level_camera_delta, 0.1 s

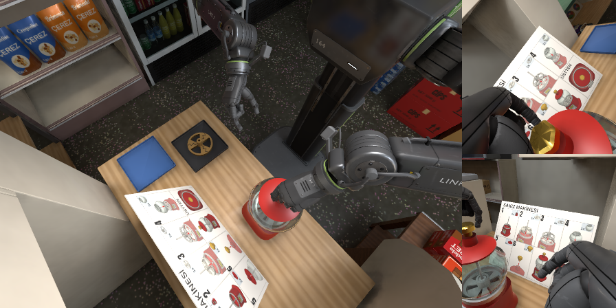R 43 504 325, 47 77 -43, -67 0 -74, 37, tips 12 5 104, 12 74 106, 6 36 62, -9 34 55, -18 32 50. L 127 503 116, 3 100 1, 94 -3 33, 27, tips 13 -13 104, 13 -68 106, 6 -37 55, -8 -36 49, -18 -35 44. Base. Camera 1667, -1 92 40, 100 1 0

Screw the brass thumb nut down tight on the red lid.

R500500500500500500499t500500500i500500500m500500500r500500500l500500499 L498498499498429502502t500501500i500499500m500501506r500502505l501502505 B500500500
